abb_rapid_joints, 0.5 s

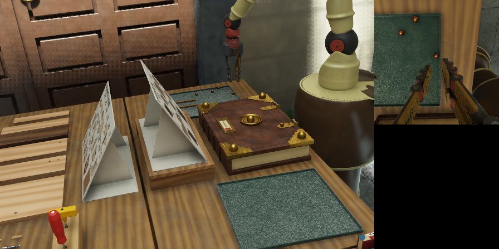R joints 58 8 36 99 1 37 -137, 296 -427 959, 1 1 -100, -98 21 0, 22. Torso joints 259. Base. Camera 1263 1250 1720, -34 -82 -46, -91 42 -7
MoveAbsJ [58.5,8.3,35.8,98.6,1.0,37.4,-137.2], vmax, fine, tool0;
g_MoveTo 22.1;
Set_torso [258.7];
Set_base [0.0,0.0,0.0];

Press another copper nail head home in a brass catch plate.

MoveAbsJ [59.0,11.9,37.5,96.8,0.1,33.7,-137.0], vmax, fine, tool0;
Set_base [-0.1,0.0,0.0];
